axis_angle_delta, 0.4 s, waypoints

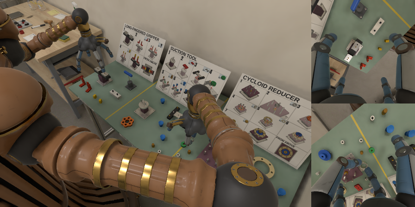R 575 -299 125, 0 1 -100, 92 40 0, 20, tips 0 -19 178, 116 0 177, 0 20 178, -123 0 175. L 449 446 213, 0 0 -100, 0 -100 0, 195, tips 0 110 179, 110 0 179, 0 -110 179, -110 0 179. Base. Camera 184 -621 900, 37 57 -73, 81 -59 -6

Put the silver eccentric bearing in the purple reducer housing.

right position: 4.7 -12.8 -0.9; rotation: -0.04 0.00 -1.00 14.5; gripper: 0.5; thumb: 0.0 0.8 -0.4; index: 0.0 0.0 0.0; middle: 0.0 -1.2 -0.6; ring: -0.6 0.0 -0.5
left position: 0.0 0.0 0.1
base: 0.0 0.0 0.0
